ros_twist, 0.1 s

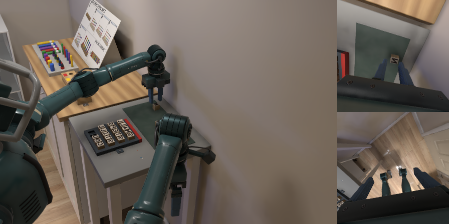R 478 -65 169, 0 0 -100, 0 -100 0, 110. L 512 570 54, 0 -1 -100, 91 40 -1, 31. Base. Camera 359 -667 837, 14 82 -56, 99 -14 3

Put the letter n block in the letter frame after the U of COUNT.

right_twist: {linear: {x: 0.000, y: 0.000, z: 0.000}, angular: {x: 0.00, y: 0.00, z: 0.00}}
right_gripper: {position: 0.110}
left_twist: {linear: {x: 0.005, y: 0.005, z: -0.018}, angular: {x: -0.01, y: 0.00, z: 0.04}}
left_gripper: {position: 0.031}
cmd_vel: {linear: {x: 0.000, y: 0.000}, angular: {z: 0.00}}
